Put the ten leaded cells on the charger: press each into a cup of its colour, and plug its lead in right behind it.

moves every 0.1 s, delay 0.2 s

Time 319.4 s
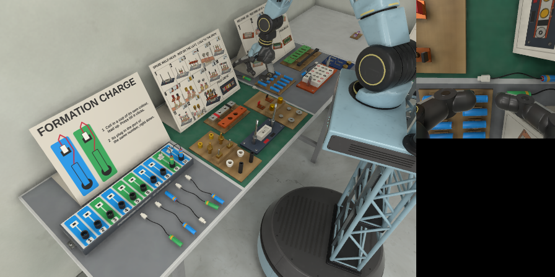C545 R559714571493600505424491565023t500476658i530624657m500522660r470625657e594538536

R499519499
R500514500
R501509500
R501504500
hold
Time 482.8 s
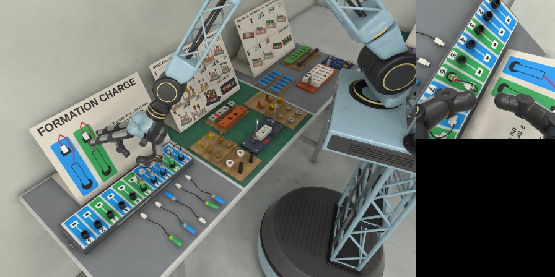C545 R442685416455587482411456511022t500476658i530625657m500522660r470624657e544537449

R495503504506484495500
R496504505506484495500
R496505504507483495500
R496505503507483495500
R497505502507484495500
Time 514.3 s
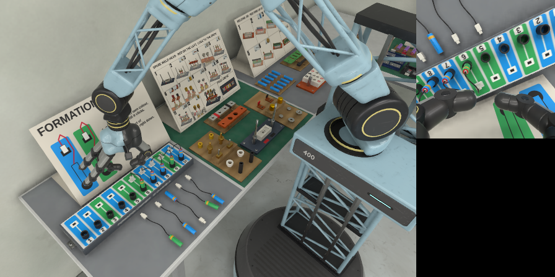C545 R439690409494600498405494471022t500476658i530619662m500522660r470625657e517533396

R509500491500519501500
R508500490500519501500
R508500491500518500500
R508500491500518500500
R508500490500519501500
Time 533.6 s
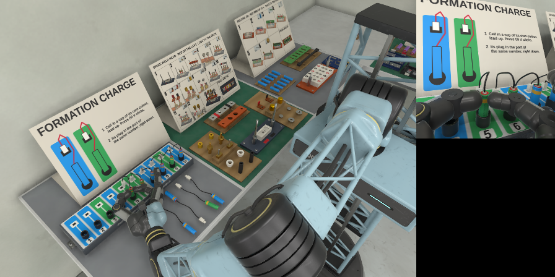C545 R440709403449500586586500551005t500484659i530594676m500512661r470594677e526612308

R500505500
hold
hold
R500506500
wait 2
R500505501
R501504501
R500503500
R500501500
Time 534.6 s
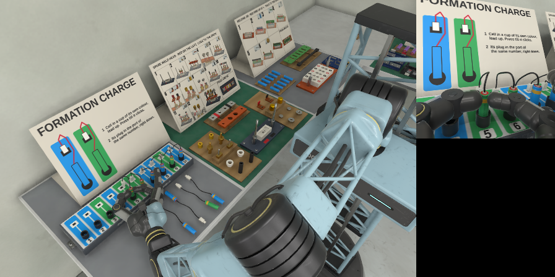C545 R440709403449500586586500551005t500483659i530594676m500512661r470594677e526612308

R500500500
R500499500
Rt500515490m500480488
hold
hold
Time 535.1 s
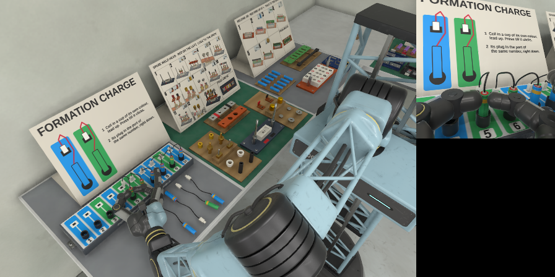C545 R440709403449500586586499551005t500484659i530594676m500512661r470594677e526611308

R500498500
R500497500
hold
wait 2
R500500500
R501501500
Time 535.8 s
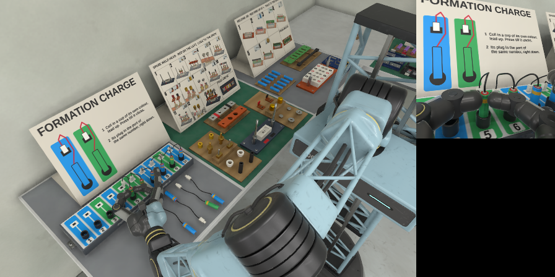C545 R440709402449500586586499551005t500484659i530594676m500512661r470594677e526611308

R501503501
R501504501
R500505500
R500505500
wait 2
R500503501
R500502501
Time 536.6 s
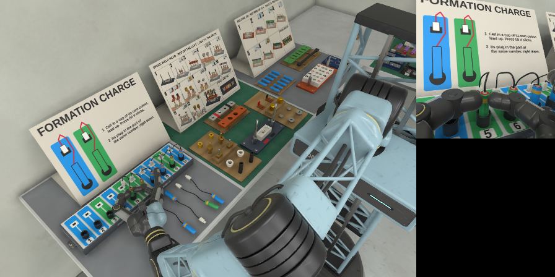C545 R440709403449500586586500551005t500484658i530594676m500512661r470594677e526612308

R501501500
R501500500
R501499500
hold
R501498500
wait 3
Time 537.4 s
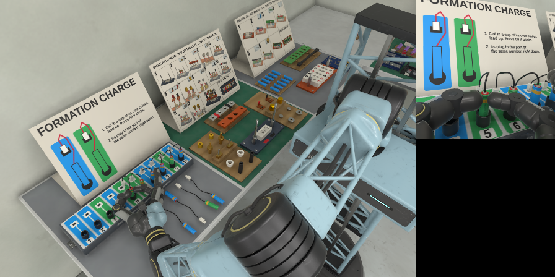C545 R440709402449500586586500551005t500484659i530594676m500512661r470594677e526611308

R500499501t500508495m500489494
Rt500499500m500499500
Rm500501500
Rt500499500
R500500500t500499500m500502500
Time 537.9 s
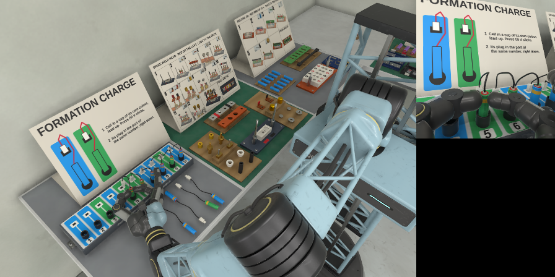C545 R440709403449500586586499551006t500483659i530594676m500512661r470594677e526611308

Rt500498500m500502500
Rt500494500i500502499m500505500r500502499
Rt500492499i500515492m500508499r500516492
Rt500495499i500517491r500517491
Ri500517490r500516490
Ri500515489r500513491
Ri500513490r500513490
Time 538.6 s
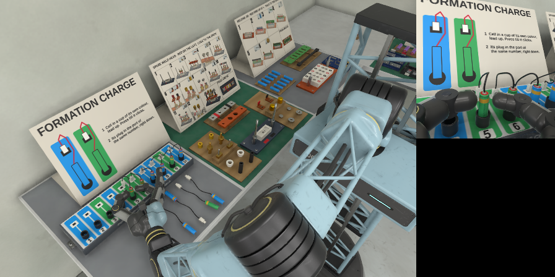C545 R440709403449500586586499551021t500476658i530608669m500521660r470609670e526611308

Ri500510492r500510492
Rr500505495
R501499499i500503498r500504496
R504496495500499500500r500505496e507498495
R507492491500498499500r500503497e511491493
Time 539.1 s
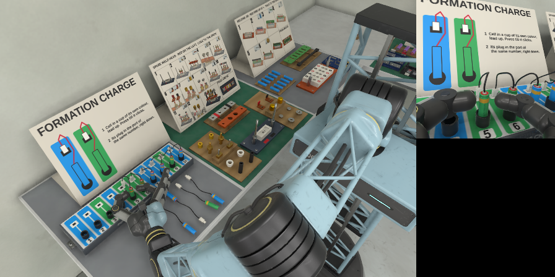C545 R440709403449500586586499551023t500476658i530623658m500522660r470621661e526611308

R508489489500497493500r500504496e511478496
R506488491499496486500e508466501
R504488495499496483500r500501499
R502488498498496482500
R501489499497495482500
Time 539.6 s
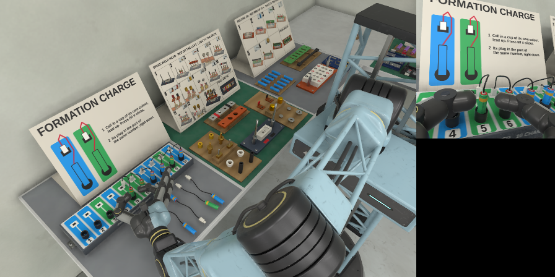C545 R443704398445508583582488555023t500476658i530625657m500522660r470625657e531598307

R501486499496495482500
R501485499496494482500
R500484500496493483500
R500484500496492484500
R500484500496492484500
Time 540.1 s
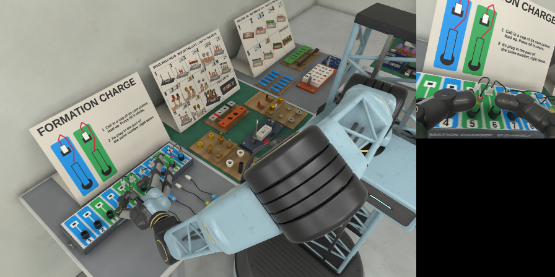C545 R444698397443531576569466564023t500476658i530624657m500522660r470625657e532573316

R500485500496491484500
R500486501496490485500
R501487501496489485500
R500488501497488486500
R500490502497487486500
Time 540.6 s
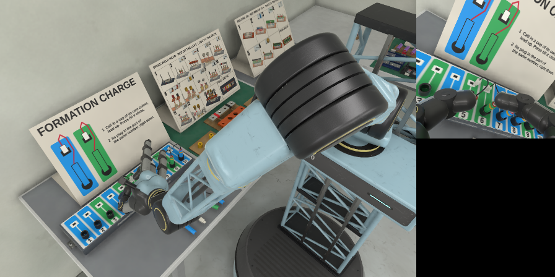C545 R444691397443552564545454577023t500476658i530624657m500522660r470625657e534552330

R500493501498487487500
R500495502499487487500
R499497501500486488500
R497497502500485489500
R497497504500485489500
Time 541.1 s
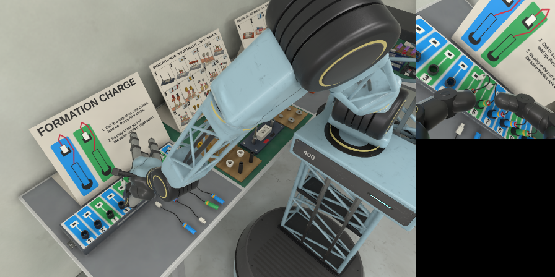C545 R444687397445569547509449585023t500476658i530624657m500522660r470625657e536539342

R497497505500485489500
R496497505500484489500
R495498506500484490500
R494498507500484491500
R494498507501484492500
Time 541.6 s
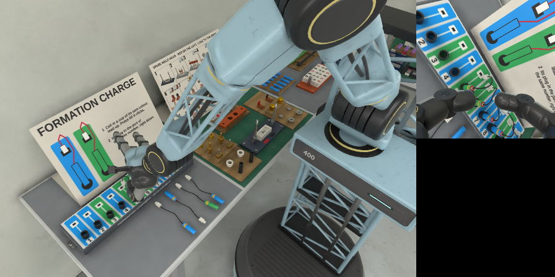C545 R442686399448578534477449583023t500476658i530624657m500522660r470625657e534532356

R493497507501484492500
R493498507502483492500
R493498507502483492500
R494498507502483493500
R494498507501483493500
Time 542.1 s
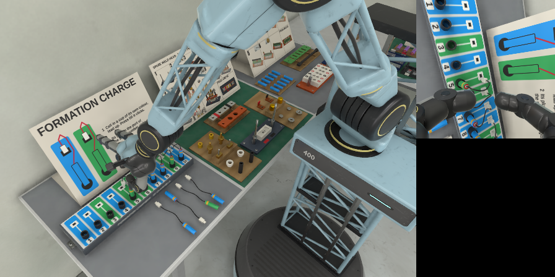C545 R439685402452585521446452569023t500476658i530624657m500522660r470625657e530528371

R493499507502483494500
R494499507502483494500
R495499505502482494500
R495498506502482494500
R496499506502483495500
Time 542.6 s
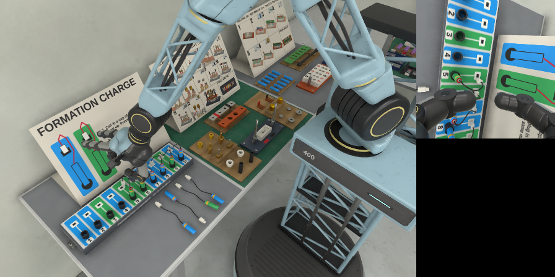C545 R436685405458590511422458545023t500476658i530624657m500522660r470625657e527526387

R496500505502483495500
R497501505502483495500
R497502505502482494500
R497502504503482494500
R497503504503482495500
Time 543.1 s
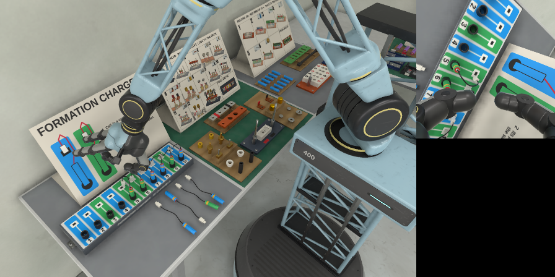C545 R434685408465593502408465515023t500476658i530624657m500522660r470625657e525526400

R496504504502483495500
R496504506502483495500
R496504506503483495500
R496504504503483495500
R497505503502482495500
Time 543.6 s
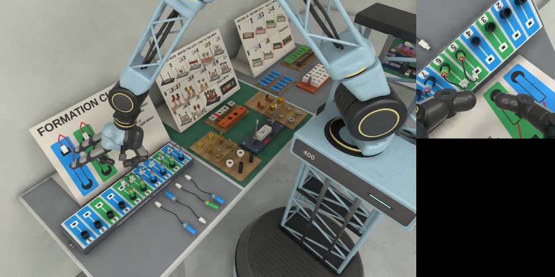C545 R432687411474597497405474482023t500476658i530624657m500522660r470625657e521529408

R496505505502482495500
R497506505502483495500
R497506504503483495500
R497507504503483495500
R497507505502483495500
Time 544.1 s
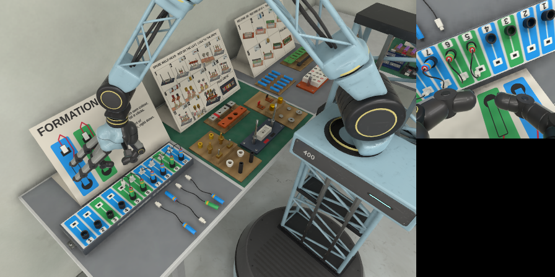C545 R431690413485599495415485450023t500476658i530624657m500522660r470625657e516534415

R497507504502482495500
R497507504502483495500
R498505503502487495500
R498503502501492497500
R500501501500496499500
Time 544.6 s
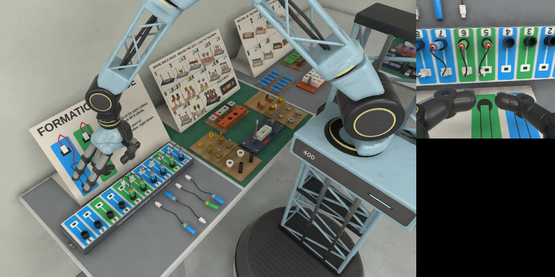C545 R429694415496600497434494425023t500476658i530624657m500522660r470625657e510540419

hold
hold
hold
R499504501500502500500
R499508501500504500500
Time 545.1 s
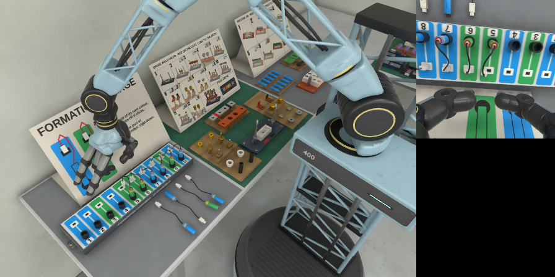C545 R429694415498600497438496422023t500476658i530624657m500522660r470625657e510540420

R500515501500506500500
R501519500500508500500
R501521500500508500500
R500520499500505501500
R500519500500503501500
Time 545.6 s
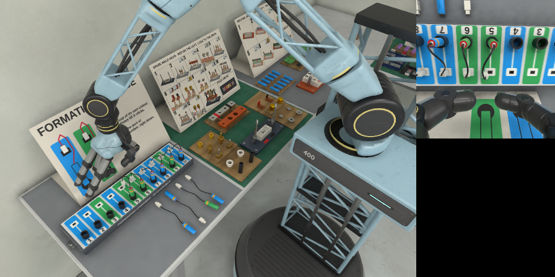C545 R429701416498600497430496428023t500476658i530624657m500522660r470625657e506545418

R499518500
R499513500
R500508499
R500503500
hold
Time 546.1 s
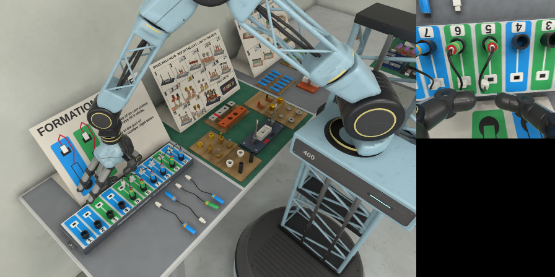C545 R429710416497600497427496431023t500476658i530624657m500522660r470625657e502550418

hold
R501500500t500500501
Rt500502501m500498500
R500503500500503500500t500505500m500495500
R500505500500506500500t500505500m500495500
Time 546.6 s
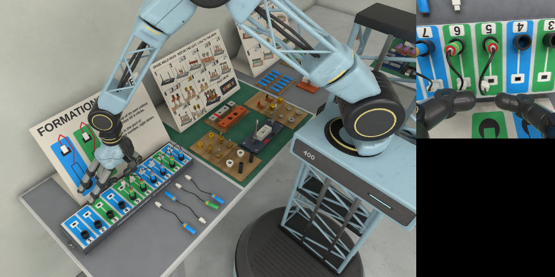C545 R429710416497600497427495431022t500476658i530624657m500522660r470625657e502550418

R500506499500507500500t500500499m500499500
R500506499500507500500t500501499i500498501m500497498r500497503
R500505500500507500500t500499501i500500499m500499500r500501500
R500505500500506500500t500498501i500501499m500499500
Rt500501500i500499501m500497499r500498501
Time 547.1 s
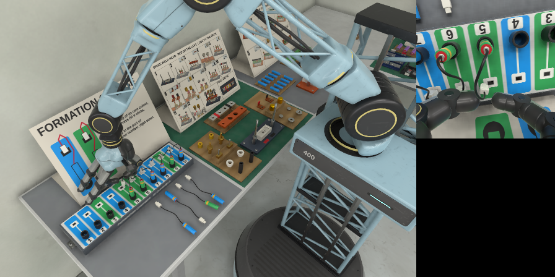C545 R429713416497600497420496441013t500480657i530622659m500517659r470624658e501551416

Rt500500501i500501499m500499500r500499500
Ri500500501m500499499
Rt500502500i500496504m500496499r500501499
Rt500500501i500501499m500501501r500505496
R500502500t500500501r500508493
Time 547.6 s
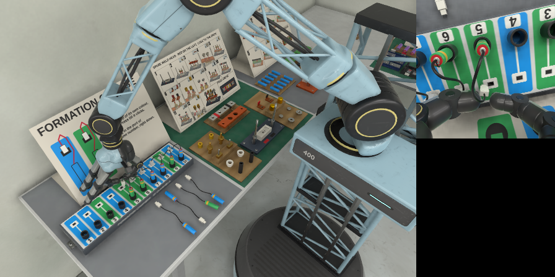C545 R429714415497600498418496443010t500482657i530624658m500515659r470619662e500552415

R500502499r500505496
R500502499i500505496r500503497
Rt500499501i500505496
hold
Rt500499502r500501499
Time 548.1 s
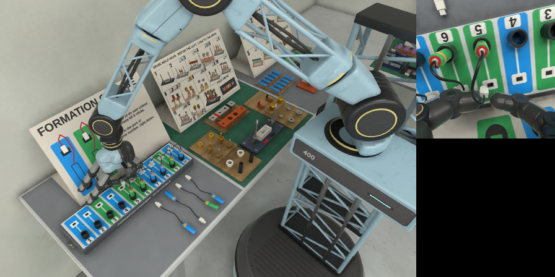C545 R429714415497600498418496443010t500482657i530622659m500516660r470624658e500552415

Rt500501501m500498500
Rt500505500m500495500
Rt500505500
Rm500495500
Rt500499500m500498499
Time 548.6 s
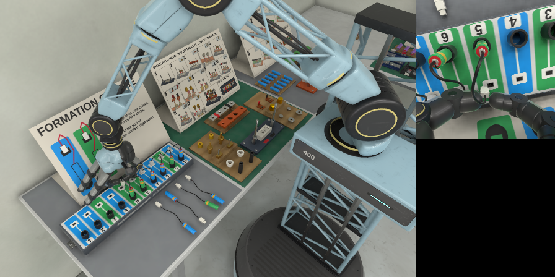C545 R429714415497600498418496443005t500485658i530625657m500513660r470624657e500552415

Rt500502498i500498502m500495497r500497503
Rt500503498i500493506m500494497r500493506
Ri500492506m500494497
Ri500492507r500492506
Ri500492506r500492506
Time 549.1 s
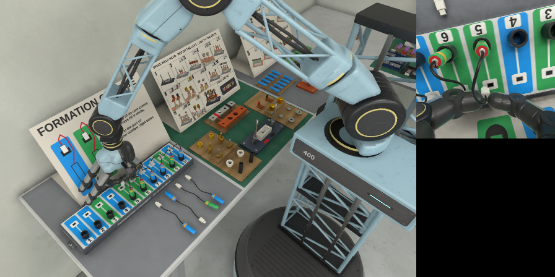C545 R429714415497600498418496443004t500485658i530619662m500513661r470619662e500552415

Ri500492506r500492506
R500500500i500493505r500492505
R500499500i500495503r500493504
R500497500499499500500
R500497499499495500500i500497502r500494503
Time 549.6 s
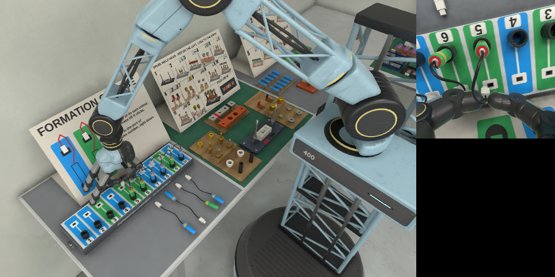C545 R429714415497600498418496443004t500485658i530609669m500513660r470607670e500552415

R499498498499491499500i500496502r500494503
R498499497499488498500
R498499497499487498500
R498499497499488499500i500497501
R499500497499490499500
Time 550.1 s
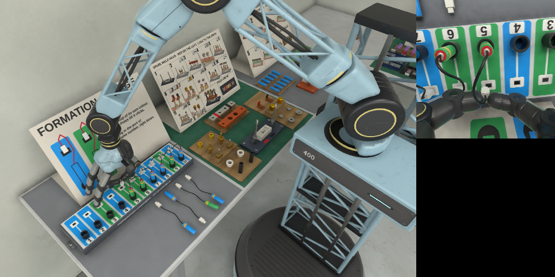C545 R428713414499600495429496430004t500485658i530603672m500513660r470600673e500553419

R499501497499494499500
R499502499499497500500i500499501
R500502500
R500501500500500500500
R500500500
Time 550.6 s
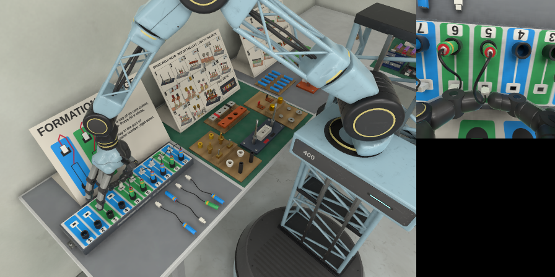C545 R428714413501600494436496423004t500485658i530601673m500512660r470600673e499554421

hold
hold
hold
R500500499
R501501499
R501501500
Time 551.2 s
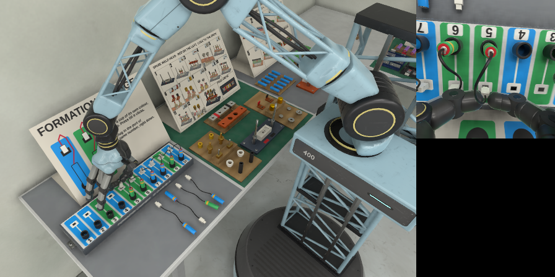C545 R428714413501600494436496423004t500485658i530600674m500512660r470600673e499554421

hold
hold
hold
R500501500t500505497m500491496
R499502500t500507496i500499500m500488494r500499501
Ri500497501m500488493r500497502
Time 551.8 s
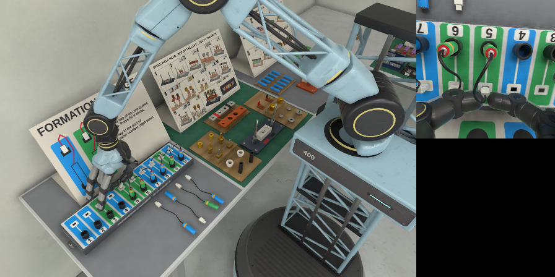C545 R428714413501600494436496423004t500485658i530600674m500512660r470600673e499554421

R500502500t500508496i500496501r500496502
Ri500497502m500487493r500496502
R500502500i500498501r500497501
R500502500
hold
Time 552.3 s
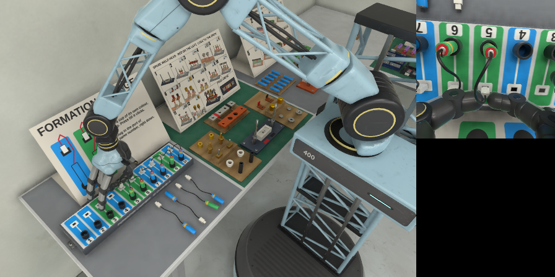C545 R428714413501600494436496423004t500485658i530596676m500512660r470596676e499555421

hold
R500503500
R500504500500500501500
R501505500501500502500
R501505500501500502500
R501506500
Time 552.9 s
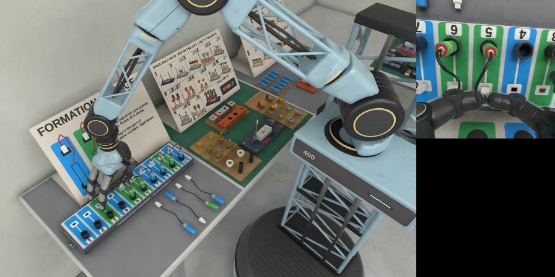C545 R428715413500600495436496423004t500485658i530595676m500512660r470595676e499555420

R501507500500499502500
R501507500501499502500
R501506500501500502500
R501506499
R501507499500500502500
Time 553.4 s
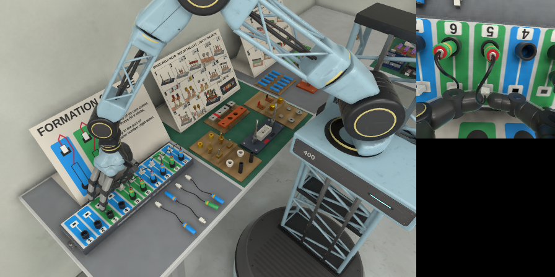C545 R428716413497600497437495423004t500485658i530595676m500512660r470595676e499554419

hold
hold
hold
R501505500
R501503500
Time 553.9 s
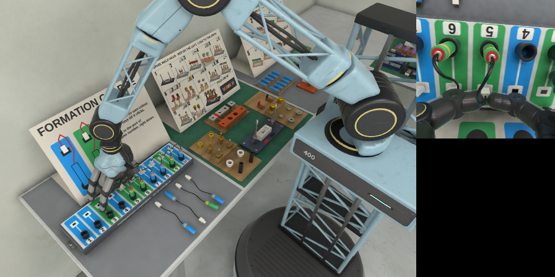C545 R428716413495600498437495423004t500485658i530595676m500512660r470595676e499554418

R501502500
R501500500
R501499500
R501498500
hold
R500499500
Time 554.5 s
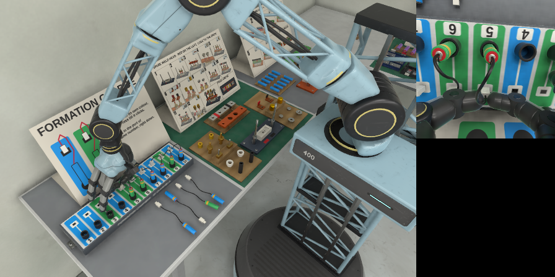C545 R428716413495600497437495423003t500486659i530595676m500512661r470595676e500553418

hold
hold
Rt500507496i500502499m500489493r500502499
Rt500500498i500514493m500497496r500514493
Rt500493500i500521488m500506498r500522487
Rt500491499i500517490m500510499r500520488
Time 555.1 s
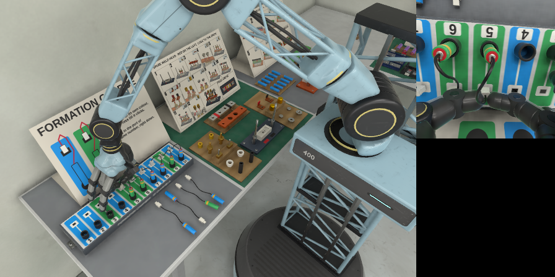C545 R428716413495600497437495423003t500485658i530599674m500512661r470599674e500553418

Rt500490500i500515489m500510501r500516489
Rt500490500i500511491r500511491
Rt500492501
Rt500493501
Rt500494502i500502498r500504496
